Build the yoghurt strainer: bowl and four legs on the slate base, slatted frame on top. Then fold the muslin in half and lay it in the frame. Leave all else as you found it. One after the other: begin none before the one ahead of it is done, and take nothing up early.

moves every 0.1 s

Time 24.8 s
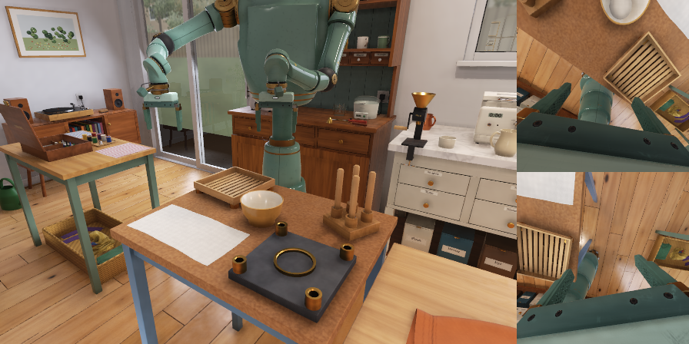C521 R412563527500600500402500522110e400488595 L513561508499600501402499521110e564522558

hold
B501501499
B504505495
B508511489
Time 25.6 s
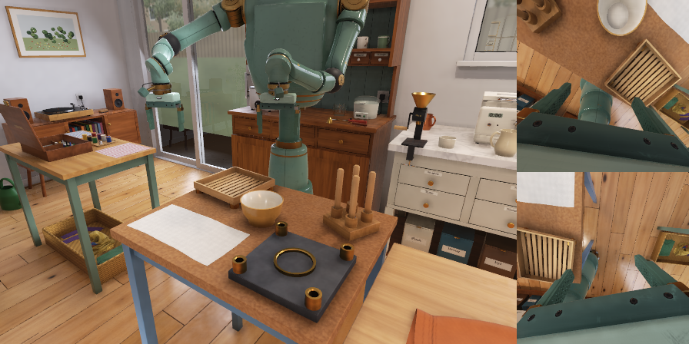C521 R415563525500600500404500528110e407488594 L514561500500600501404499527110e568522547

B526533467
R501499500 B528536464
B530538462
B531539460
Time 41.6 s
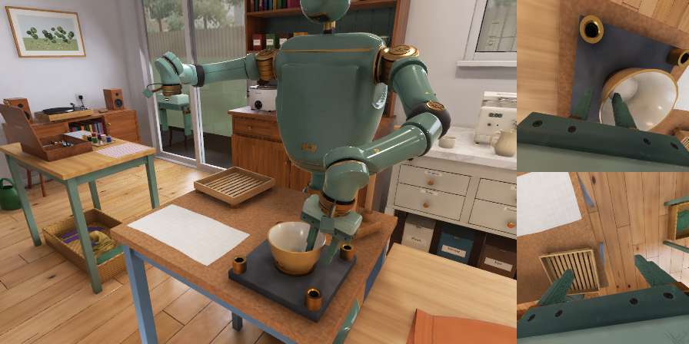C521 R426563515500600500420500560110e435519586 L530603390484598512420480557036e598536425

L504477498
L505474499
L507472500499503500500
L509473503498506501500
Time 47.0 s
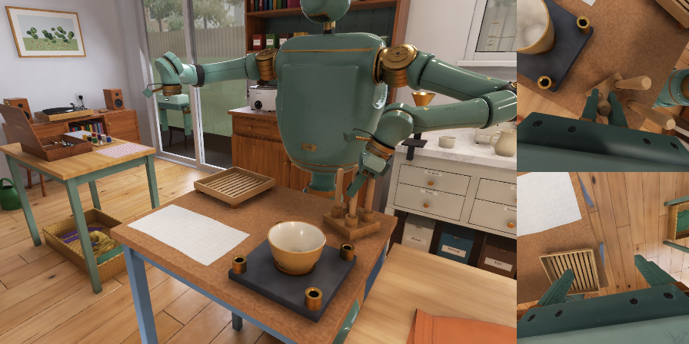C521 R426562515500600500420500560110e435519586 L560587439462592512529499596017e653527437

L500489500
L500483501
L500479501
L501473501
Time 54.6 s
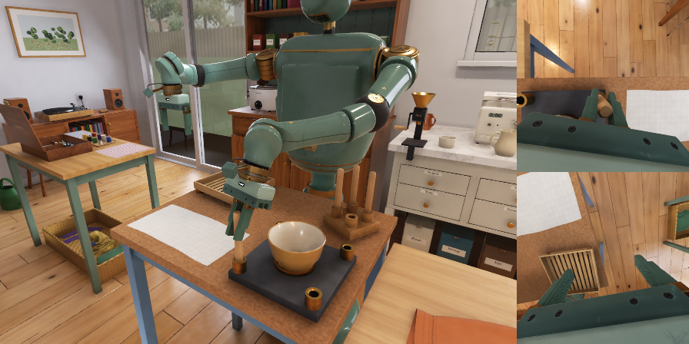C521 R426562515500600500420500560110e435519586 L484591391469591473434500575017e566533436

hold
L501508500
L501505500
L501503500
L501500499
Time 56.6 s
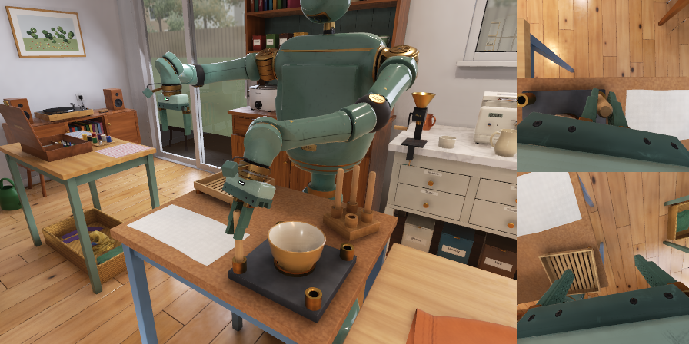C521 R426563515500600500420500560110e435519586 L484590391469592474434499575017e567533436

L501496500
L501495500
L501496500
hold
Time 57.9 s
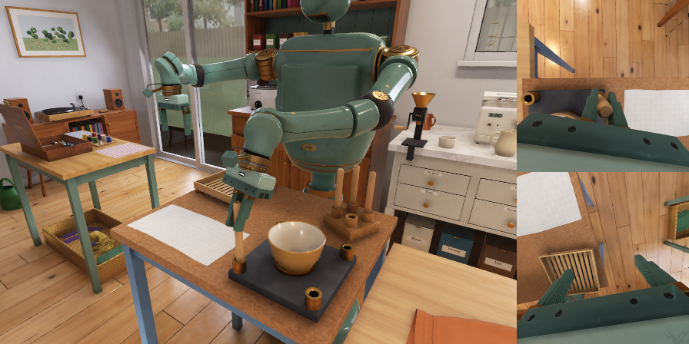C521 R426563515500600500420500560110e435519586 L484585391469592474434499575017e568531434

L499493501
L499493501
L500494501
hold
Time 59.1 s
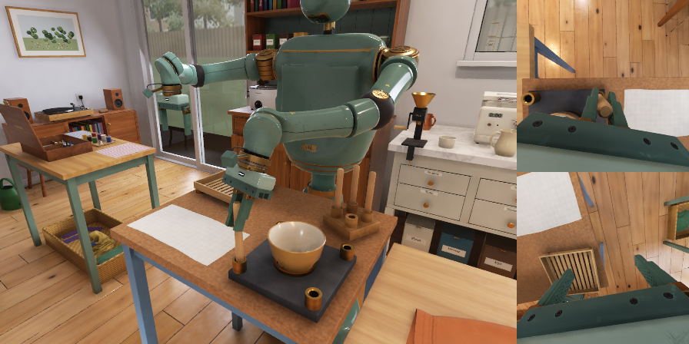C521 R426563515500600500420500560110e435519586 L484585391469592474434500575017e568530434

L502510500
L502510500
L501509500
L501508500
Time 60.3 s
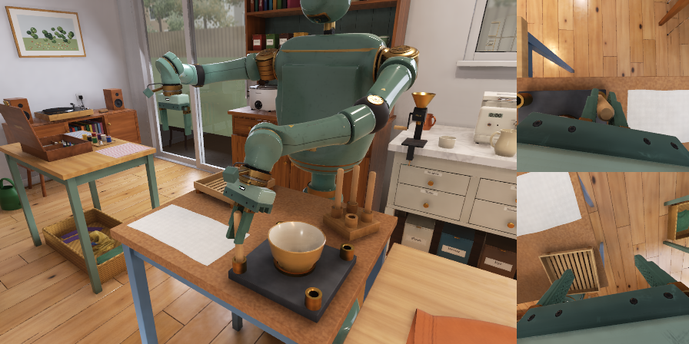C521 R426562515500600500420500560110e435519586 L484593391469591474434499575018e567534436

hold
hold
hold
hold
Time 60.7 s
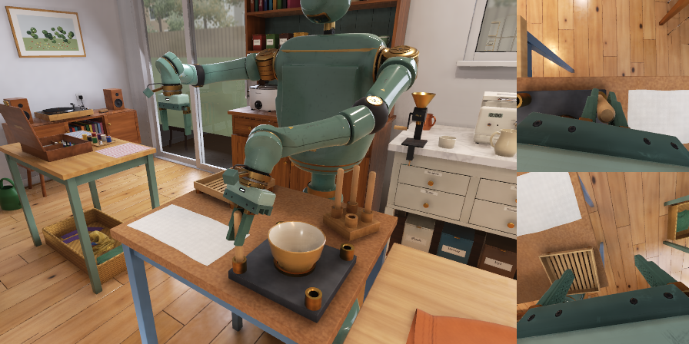C521 R426562515500600500420500560110e435519586 L484594391469591474434499575018e566534437

L501512500
L501514500
L501515500
L501516500
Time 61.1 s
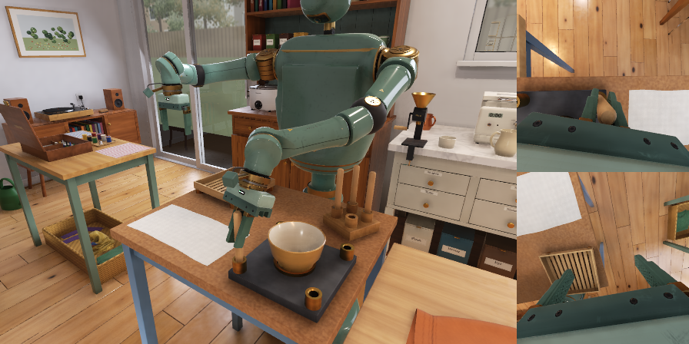C521 R426562515500600500420500560110e435519586 L484596391469591473434500575018e566535437

L501516500
L501516500
L502516500
L502516499
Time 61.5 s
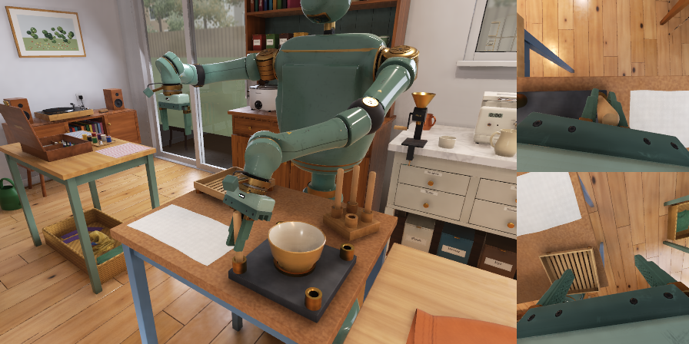C521 R426562515500600500420500560110e435519586 L484597391469591473434500575017e565535438

L502518499
L501520500
L502521500
L502523500
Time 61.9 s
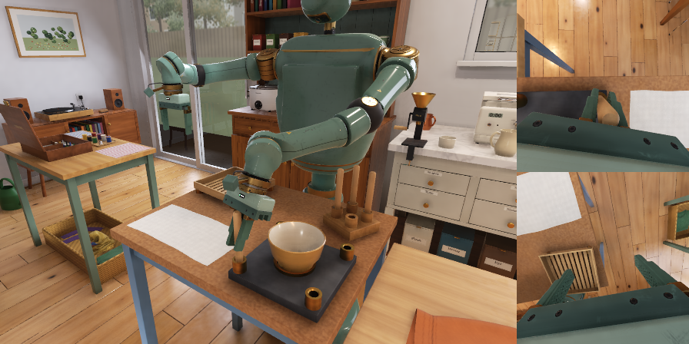C521 R427562516500600499420500560110e435519586 L484597391469591473434500575017e564535439

hold
hold
hold
L502520500
L502517499
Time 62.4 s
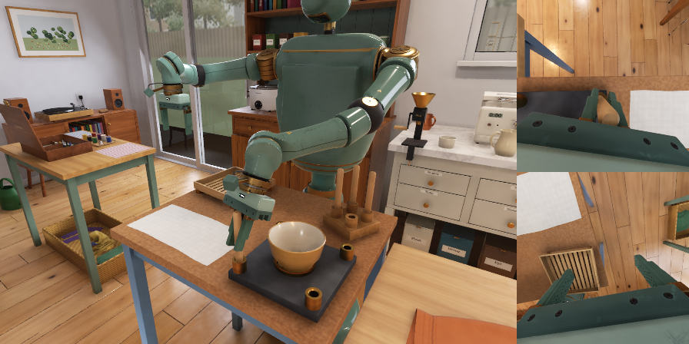C521 R427562516500600499420500560110e435519586 L484597391469591473434500575017e564535439

L502513499
L502509500
L502506500
L502502500
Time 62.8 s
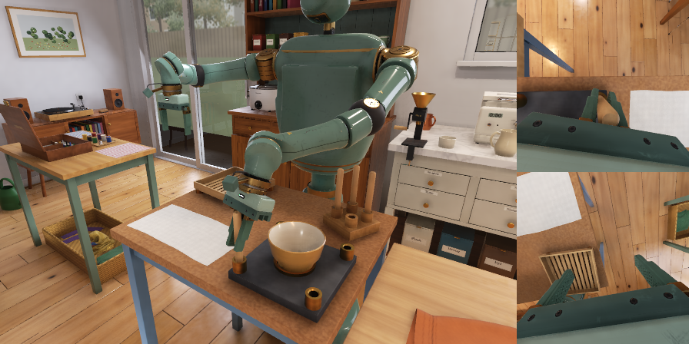C521 R426562515500600500420500560110e435519586 L484597391469591474434499575017e565536438

L502498500
L501495501
L501492500
L501491500
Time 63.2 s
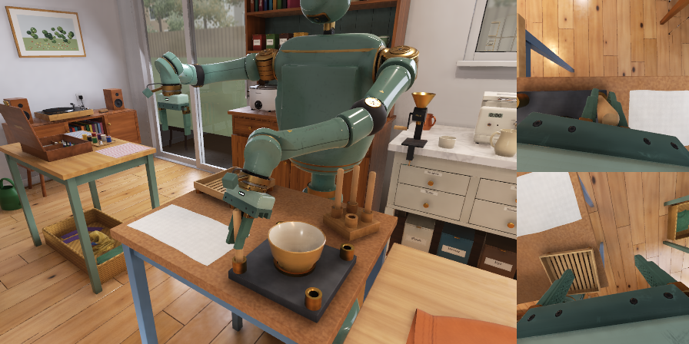C521 R426562515500600500420500560110e435519586 L484596391469592474434500575017e566535437

L501493500
L501495501
hold
hold
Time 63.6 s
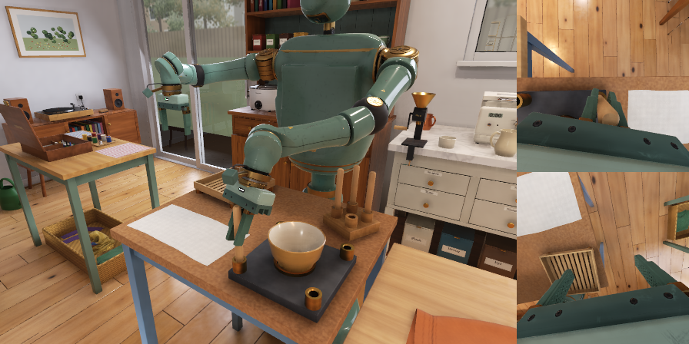C521 R426562515500600500420500560110e435519586 L484594391469591474434499575017e566534437

hold
L501502500
L500505500
L500506501
L501506501
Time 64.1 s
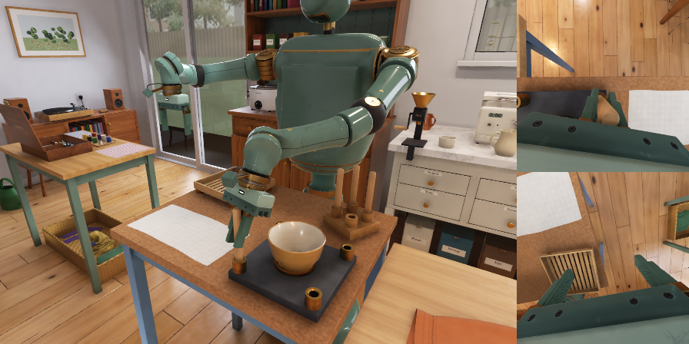C521 R426562515500600500420500560110e435519586 L483595391470592474434500575017e565535437

L501506500
L501505500
L501502500
hold
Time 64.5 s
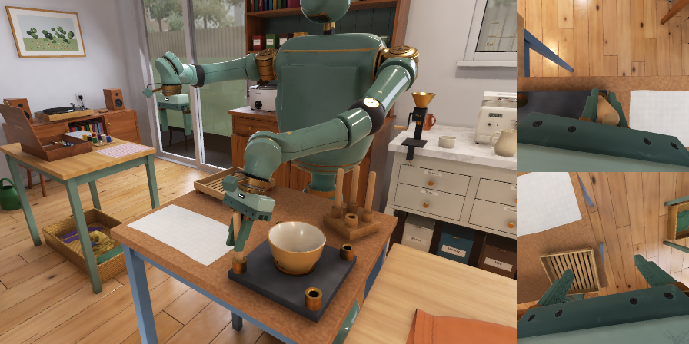C521 R426562515500600500420500560110e435519586 L484597391469592474434499575017e565535438

hold
L501500500500500500519
hold
hold
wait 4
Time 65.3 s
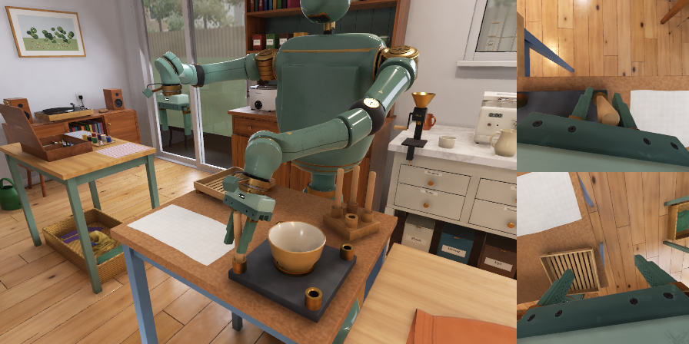C521 R426562515500600500420500560110e435519586 L484597391469592474434499575036e565535438

hold
L500500501
hold
L500500500
hold
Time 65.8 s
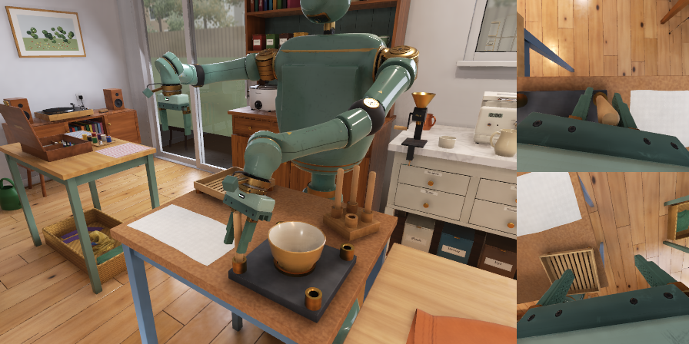C521 R426562515500600500420500560110e435519586 L484597391469592474434499575036e565535438

hold
L501495502
L503489503
L506483504e514495489
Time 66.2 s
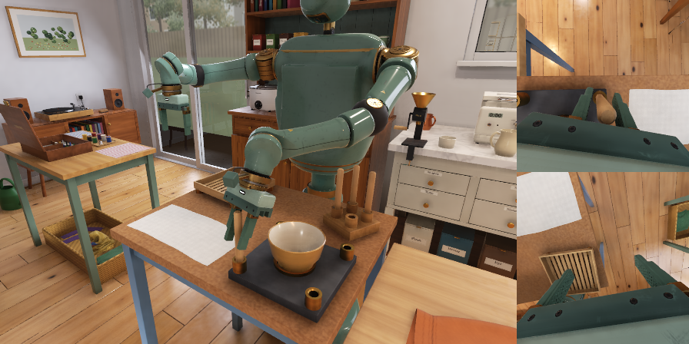C521 R426563515500600500420500560110e435519586 L484595392469592474434500575036e567535437

L507481506e516493488
L509478508
L510474510
L513468510
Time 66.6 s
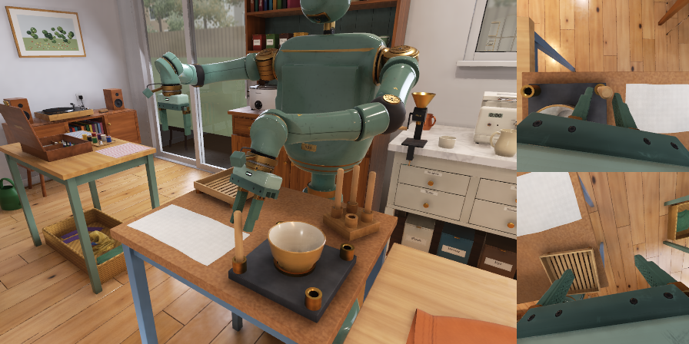C521 R426563515500600500420500560110e435519586 L487586395469591474434500575036e574533431

L517466511
L522472513501505500500
L526479514501510499500
L532486513500514499500
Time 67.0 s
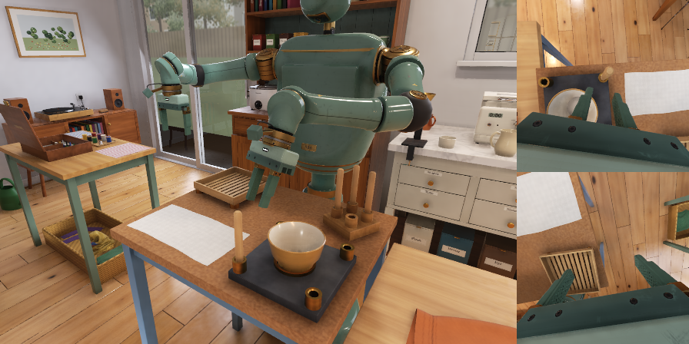C521 R426562515500600500420500560110e435519586 L498574400467591476441500581036e586530426

L537489513500516500500
L540491513501517500500
L540491514501517500500
L540491514501518499500
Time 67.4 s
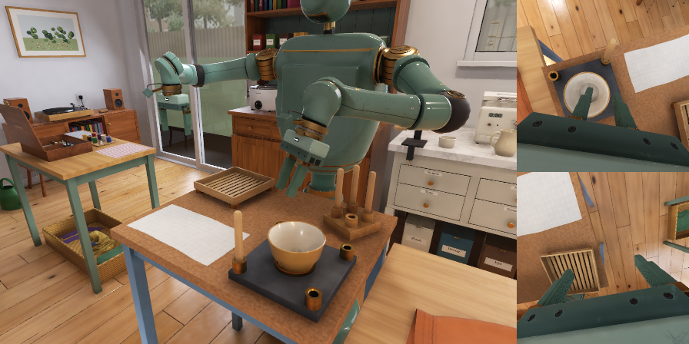C521 R426562515500600500420500560110e435519586 L514570406462591485462500593036e605530423

L540491515501518499500
L539491515501518499500
L540492516501517500500
L540493516501517500500
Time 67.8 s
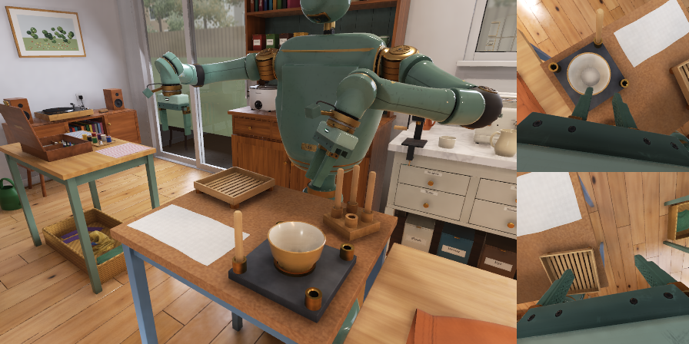C521 R426562515500600500420500560110e435519586 L529567411460591494484500599036e622528423

L541495516500518500500
L540497519500518499500
L540498521501517499500
L539500523501517500500
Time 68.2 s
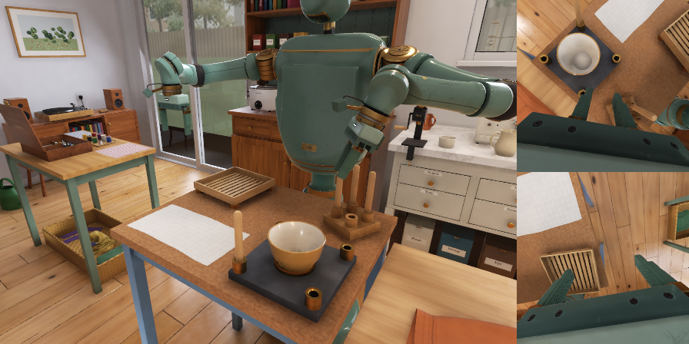C521 R426562515500600500420500560110e435519586 L548565420460592504511500599036e639524428

L538502524501517500500
L536504525501517500500
L535506525500517500500
L537506525500517500500
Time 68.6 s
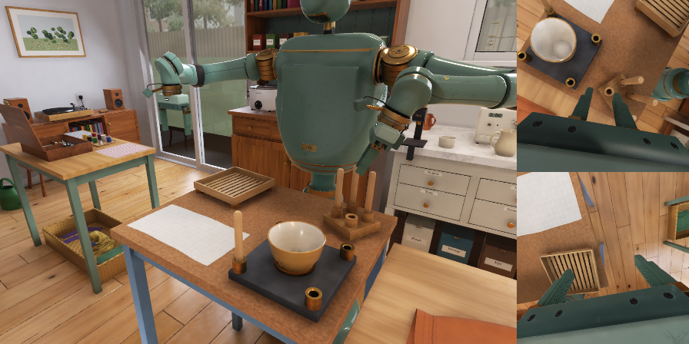C521 R426562515500600500420500560110e435519586 L561567429462592513532500595036e654519435

L539506525501517499500
L538507525501517499500
L532509524501517500500
L519517520500512500500
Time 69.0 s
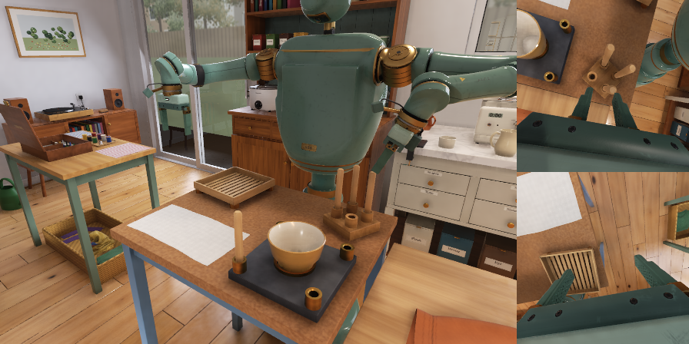C521 R426562515500600500420500560110e435519586 L577570439466592522554500584036e665511444

L505524515500506500500
L496527511
L493526508
L492524507
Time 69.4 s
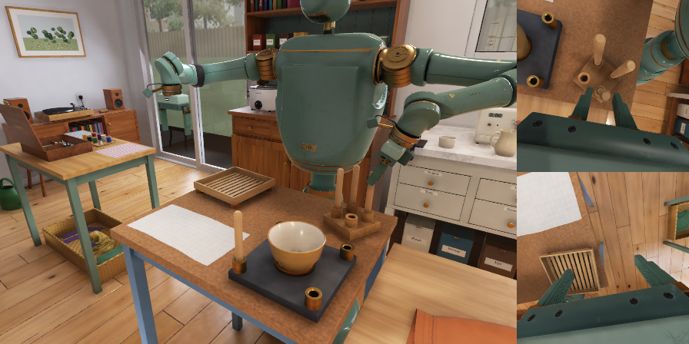C521 R426562515500600500420500560110e435519586 L576582444468592524558499581036e664514443

L493520506
L494515505500500500500
L496511503
L498505501
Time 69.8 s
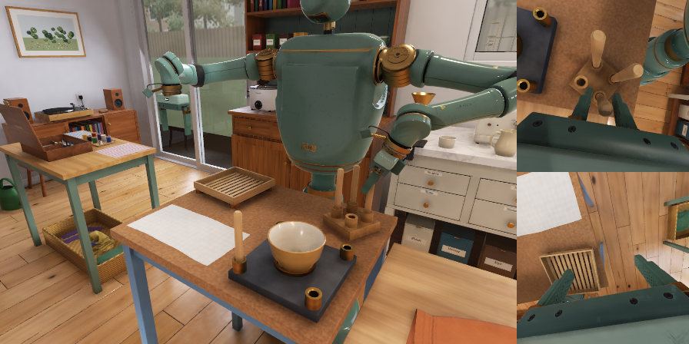C521 R426562515500600500420500560110e435519586 L574588446468592524559499581036e661518442

hold
L500500501
hold
L500500500500500500464
hold
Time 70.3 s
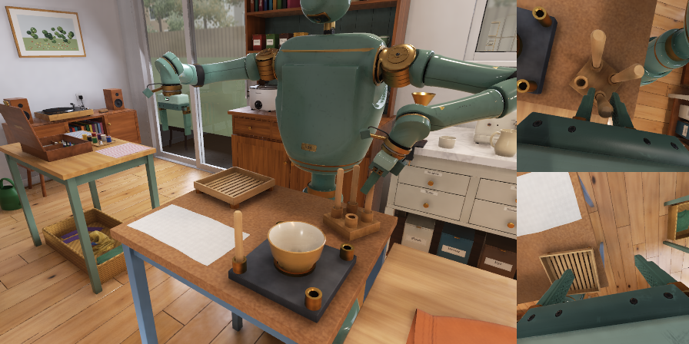C521 R426562515500600500420500560110e435519586 L574588446468592524558499581017e661519441

hold
hold
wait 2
L501494501
L502488501
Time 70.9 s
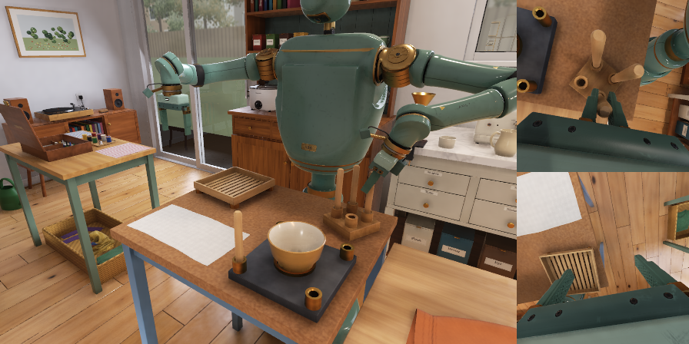C521 R426562515500600500420500560110e435519586 L574588446468592524558499581017e661518442

L501483500
L500480500
L501477501
L501473501
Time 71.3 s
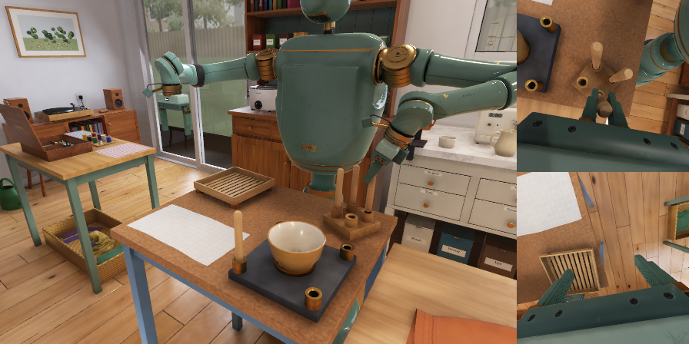C521 R426562515500600500420500560110e435519586 L575579446468592524558500581017e663515442

L498470498
L494470493
L490476485500497500500
L486485478500492500500
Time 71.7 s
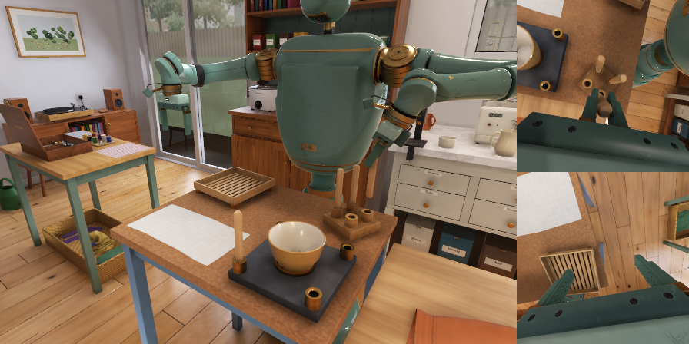C521 R426562515500600500420500560110e435519586 L573569444468592523558500581017e662514441

L481493470500488500500
L477498465500486500500
L475501464500485500500e479511484
L476502465499485500500
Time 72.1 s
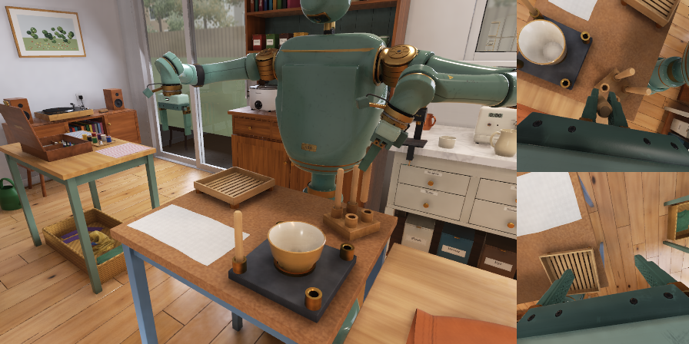C521 R426562515500600500420500560110e435519586 L563566430464592517541499591017e654519435

L478502465499485500500
L479502465499485501500
L478500464499485501500
L478498464499485500500
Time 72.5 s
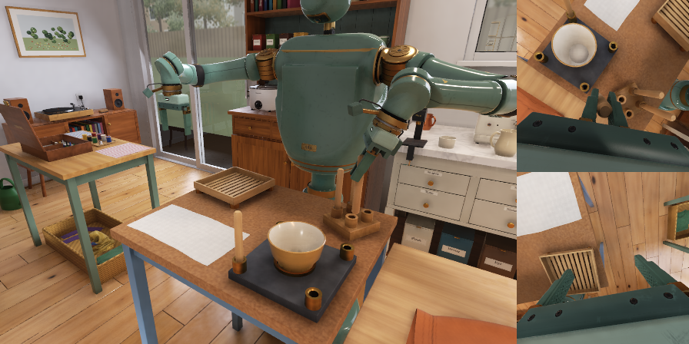C521 R426562515500600500420500560110e435519586 L553567415461592509520499598017e644523430

L477498464499485500500
L476498464499485500500
L476499463499485500500
L477499462499484500500
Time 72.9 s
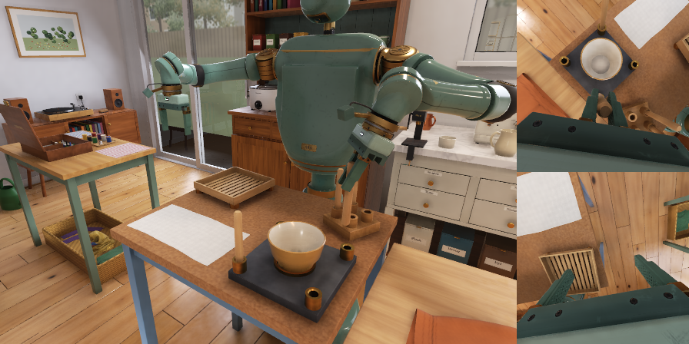C521 R426562515500600500420500560110e435519586 L543566400460592501499499600017e632525425

L478499462499484500500
L479499463499485500500
L479499464499485500500
L478499464499485501500
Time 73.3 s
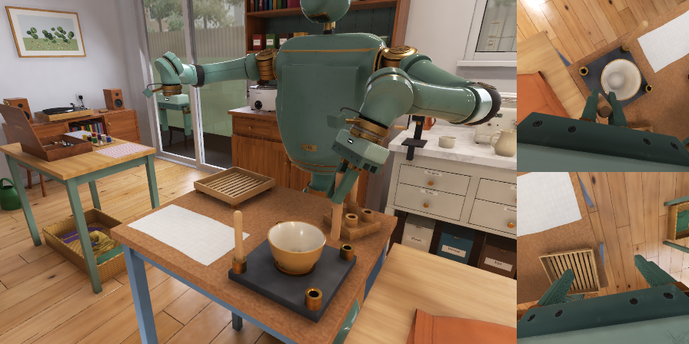C521 R426562515500600500420500560110e435519586 L533566384461592493478499597017e618525422

L478498464499485501500
L478498465498485500500
L483501471498485500500
L488505477499487500500
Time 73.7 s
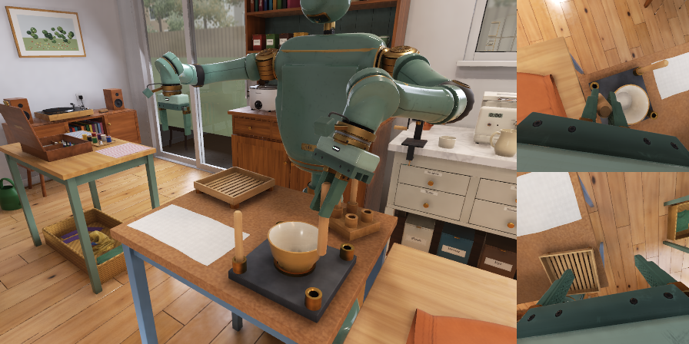C521 R426562515500600500420500560110e435519586 L525565372463592485460499592017e603524421

L492513483499492500500
L493520488
L495524493
L497523496
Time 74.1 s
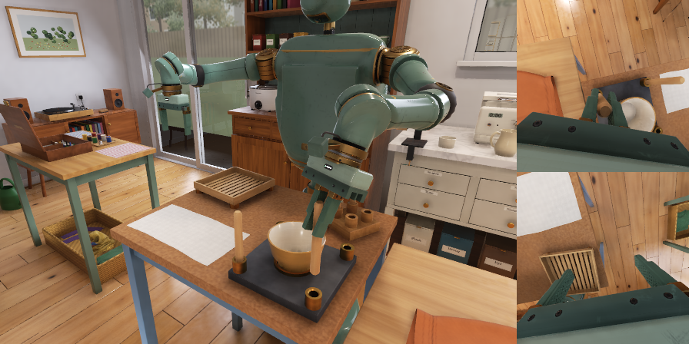C521 R426563515500600500420500560110e435519586 L521573365465592482451499587017e596526422

L500520498
L501516500
L502511501
L501508501
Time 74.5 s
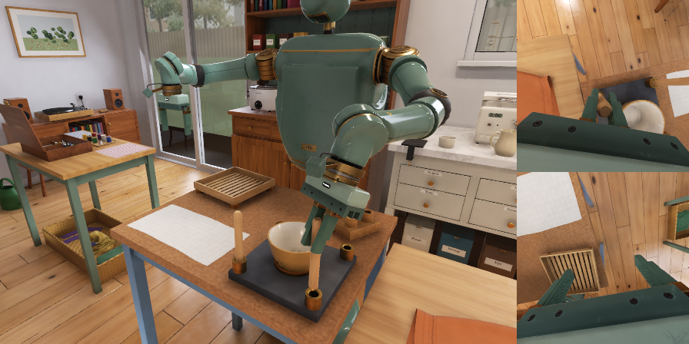C521 R426562515500600500420500560110e435519586 L520579365465592481451499587017e595529423

L501504501
hold
hold
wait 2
L501501501
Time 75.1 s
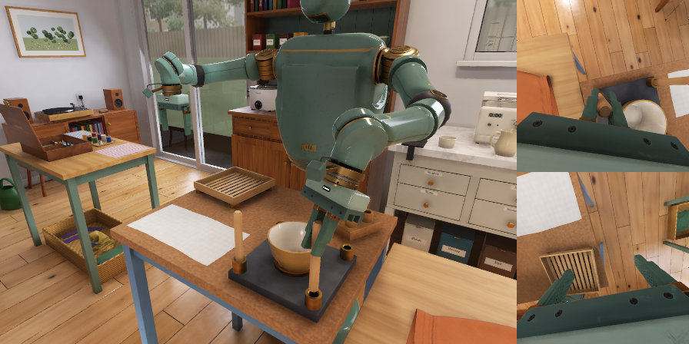C521 R426562515500600500420500560110e435519586 L521581365465592481451499587017e595529423

L501503501
L501504501
L501505501
L501505501
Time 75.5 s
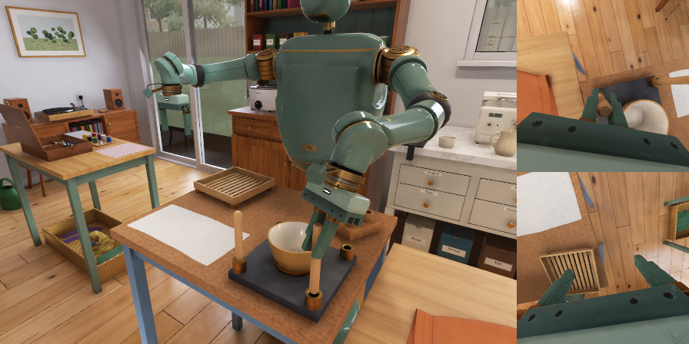C521 R426562515500600500420500560110e435519586 L521583365465592481451499587017e595530424

L501506501
L501506501
L500506501
L501506501
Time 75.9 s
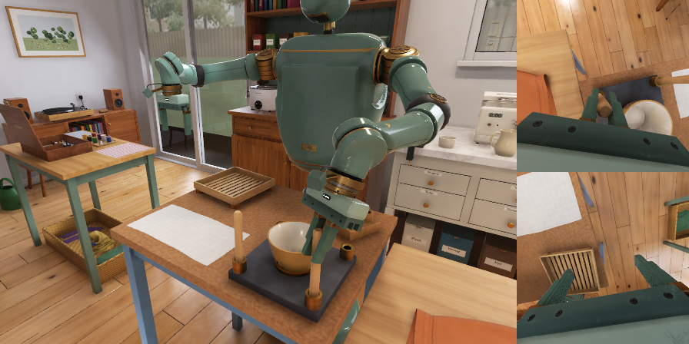C521 R426562515500600500420500560110e435519586 L521585365465592481451500587017e595532424

L501506501
L501507501
L501507501
L501507501
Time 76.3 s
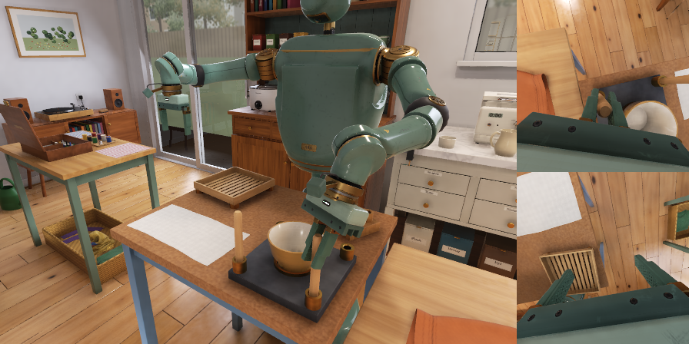C521 R426562515500600500420500560110e435519586 L521589365464591481451500587017e595533425

L501506501
L501505500
L501504500
L502505500
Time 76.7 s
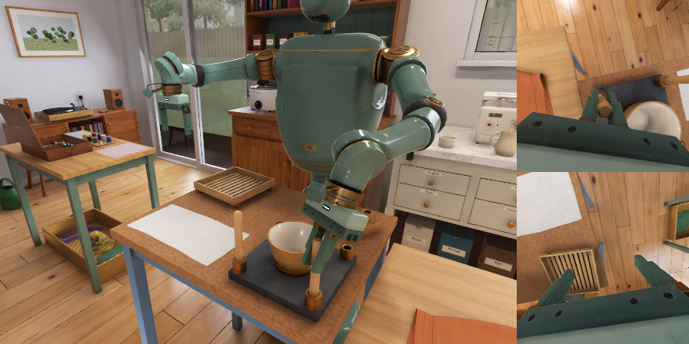C521 R426562515500600500420500560110e435519586 L521590365464591481451499587017e594534425

L502506500
hold
L501507500
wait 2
L502505500
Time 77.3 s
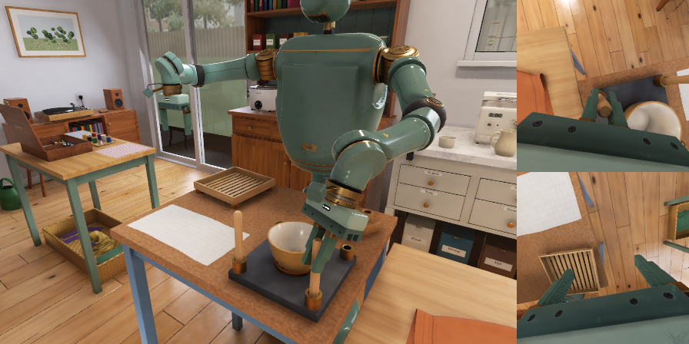C521 R426562515500600500420500560110e435519586 L521590365464591481451499587017e594534425

L502503500
L501501500
L501500500
L501498500
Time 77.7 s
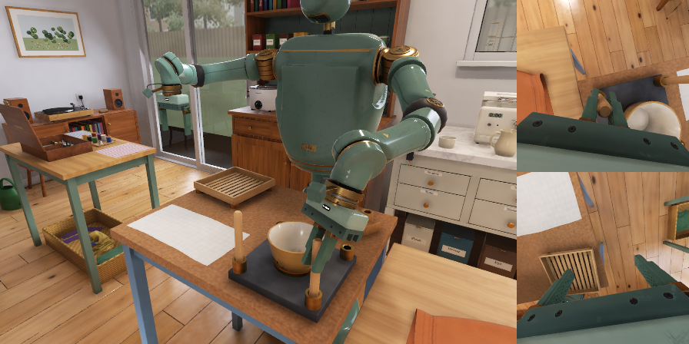C521 R426563515500600500420500560110e435519586 L521590365464591481451499587017e594534425

L501497500
hold
L501497500
hold
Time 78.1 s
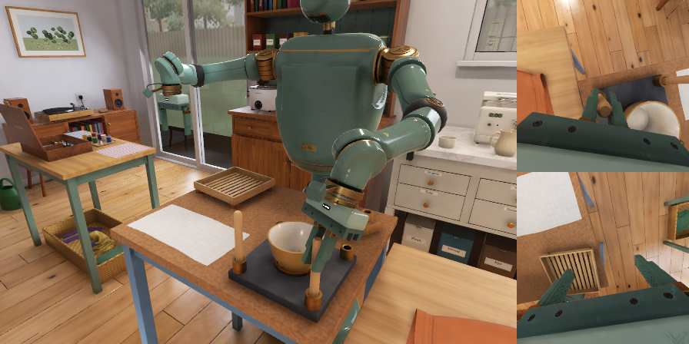C521 R426562515500600500420500560110e435519586 L521590365464592481451499587017e594533425

hold
L501501500
L501503500
L501504500
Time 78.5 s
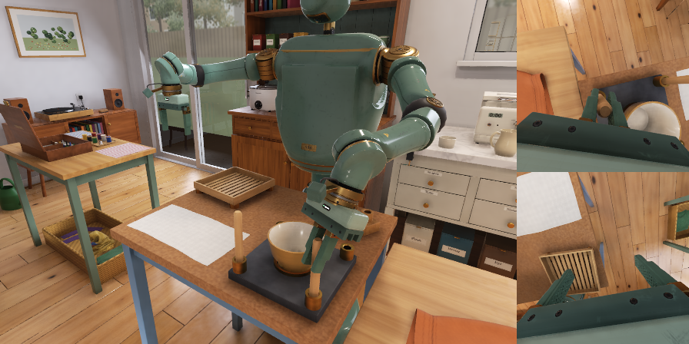C521 R426562515500600500420500560110e435519586 L521590365464591481451499587017e594534425

L501504500
hold
hold
hold
L501503500500500499519
